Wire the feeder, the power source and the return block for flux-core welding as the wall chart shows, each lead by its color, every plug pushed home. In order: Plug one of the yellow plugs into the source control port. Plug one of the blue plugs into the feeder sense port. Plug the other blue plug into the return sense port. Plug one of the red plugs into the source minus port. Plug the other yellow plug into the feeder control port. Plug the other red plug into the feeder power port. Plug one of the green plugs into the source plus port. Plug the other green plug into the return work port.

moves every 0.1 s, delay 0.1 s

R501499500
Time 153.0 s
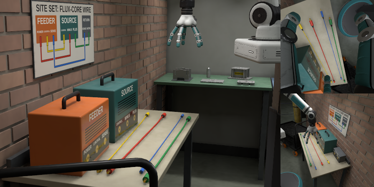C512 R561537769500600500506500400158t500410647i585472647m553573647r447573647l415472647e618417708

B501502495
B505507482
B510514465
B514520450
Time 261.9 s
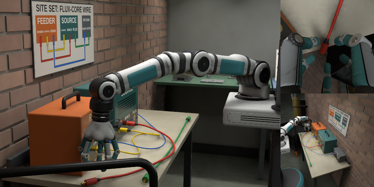C512 R465625562493600496497495400060t500462646i536488646m523531647r478531646l465488647e553546624

R502520499
R502515501
R502511501
R502506501
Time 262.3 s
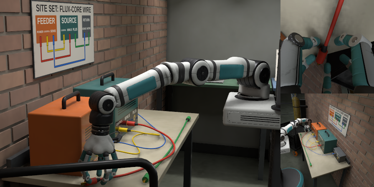C512 R465635561493600495496495400060t500462646i536488646m523531647r478531646l465488647e552554623

hold
hold
Rt500501500m499499500r501499500l502501500
Rt500505500i496502500m497496500r503496500l505502500
Rt500508500i493503500m495493500r505494500l508503500
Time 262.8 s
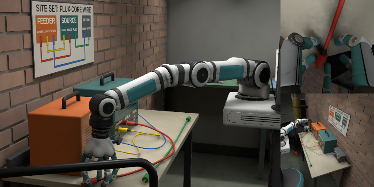C512 R465636561493600495496495400060t500463646i535488646m522531647r478531646l465489647e552555623

Rt500510500i490504500m494491500r506492500l510503500
Rt500510500i489503500m493491500r506491500l511503500
R502499501t500511500i489503500m493490500r507490500l500500499
Rt500511500i489503500m493490499r507488499l497500499
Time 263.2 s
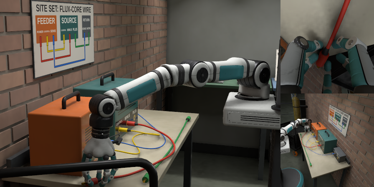C512 R465636561493600495496495400040t500473647i526492646m516522647r484525647l474490648e552555623

Rt500511500i488504500m493491500r507487499
Rt500510495i486504493m491489493r508485492l518508493
Rt500522486i471509480m483477481r517473479l536514482
Rt500532476i459511464m478470467r522464464l547517467
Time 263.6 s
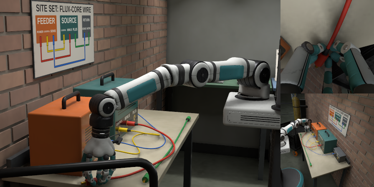C512 R465636561493600495497495400018t500482648i519496648m508511646r492518648l473490646e552555623

Rt500529479i463508469m481475473r516466469l540518469
Rt500526482i466506474m482477477r513469474l532520474
Rt500520488i473503482m487482485r509474482l522519483
R502499501t500519488i474502483m487483486r509475483
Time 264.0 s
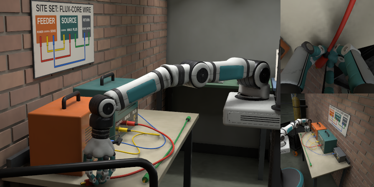C512 R465637561493600495497495400010t500486645i514501644m505507642r499516644l488486644e552555623

Rm487483485l522519483
R502499501
hold
hold
R502499502
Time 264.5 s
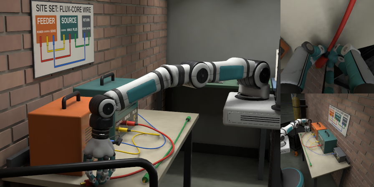C512 R465637561493600495497495400010t500485646i515501645m505507642r498516644l487486644e552555623

hold
hold
R502500501
hold
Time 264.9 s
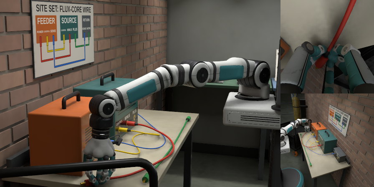C512 R465637561493600495497495400010t500485646i515501645m505507642r498516644l487486644e552555623

hold
Rt500521486i472503480m486481483r510473480l524520481
Rt500524484i469504476m484479479r512470476l527521477
Rt500526481i466505472m483476475r514468472l529522473
Rt500527480i465505471m482475474r514467471l531523472
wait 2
R502491502
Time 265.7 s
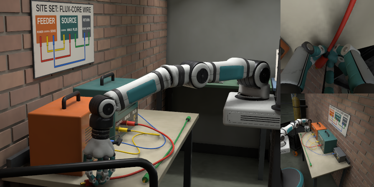C512 R465637561493600495497495400010t500485645i514501644m505507642r498516644l488486644e552555623

R503482503500502500500
R505473507500507500500t500525483i468504475m484478478r513469475l528522475
R509471513501512500500t500520487i474502482m487482485r509474482l522519482
R513475520501518501500t500521487i473503481m486481484r510473481l523520481
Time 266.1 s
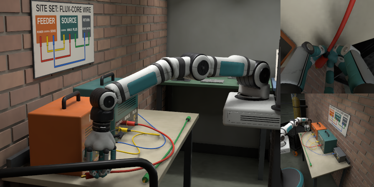C512 R466630563492600496490495401010t500485645i514501644m505507642r498516644l487486644e552548623

R517483525501523502500m486481483
R519490528501526502500t500524484i469504476m484479479r512470476l527521477
R519496528501526502500t500526481i466505472m483476475r514468472l529522473
R515503529500523502500t500527480i465505470m482475473r515466470l531523471
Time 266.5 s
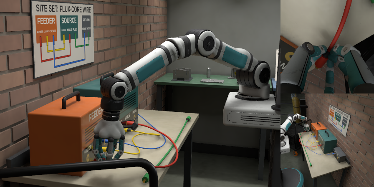C512 R473624574489599500456495410010t500486646i514502644m505507642r498516644l487486644e557526628

R510507531500519502500
R500508524500513501500
R490506512
R490504505
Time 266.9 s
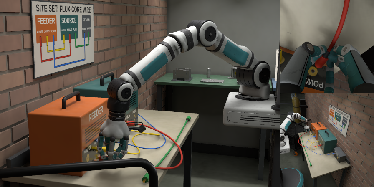C512 R475627584487599502436493423010t500486646i514502644m505507642r498516644l488486644e560517632

R496501502
hold
hold
R501498500
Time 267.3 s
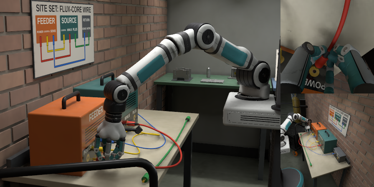C512 R472628585487599503436494423010t500486646i514502644m505507642r498516644l488486644e558520632

hold
hold
hold
R501498501
